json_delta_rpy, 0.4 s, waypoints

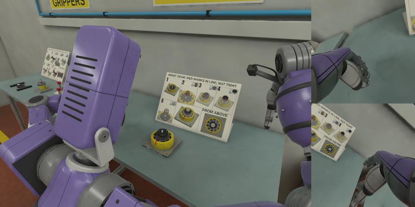R 526 -339 1170, 0 0 -100, 100 0 0, 96, tips 15 -12 123, 21 106 124, 4 106 125, -13 107 122. L 495 333 917, 0 0 -100, -78 -62 0, 22, tips 15 -28 124, 24 -65 126, 6 -65 125, -10 -41 62. Base. Camera -48 -334 1463, 71 53 -47, 59 -81 -2

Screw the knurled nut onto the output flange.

{"right": {"position": {"x": 0.2, "y": -0.3, "z": -0.2}, "thumb": {"thumb_x": -0.1, "thumb_y": 0.0, "thumb_z": 0.0}}, "left": {"position": {"x": 11.8, "y": -87.0, "z": 38.1}, "rotation": {"roll": 0.0, "pitch": 0.2, "yaw": 0.0}, "grip": 0.08, "thumb": {"thumb_x": 1.8, "thumb_y": -12.7, "thumb_z": -2.8}, "index": {"index_x": -1.4, "index_y": 8.7, "index_z": -2.2}, "middle": {"middle_x": -0.2, "middle_y": 7.3, "middle_z": -2.7}, "ring": {"ring_x": 0.0, "ring_y": -1.0, "ring_z": -4.4}}, "base": {"forward": -0.1, "left": 0.2, "turn_left": 0.0}}
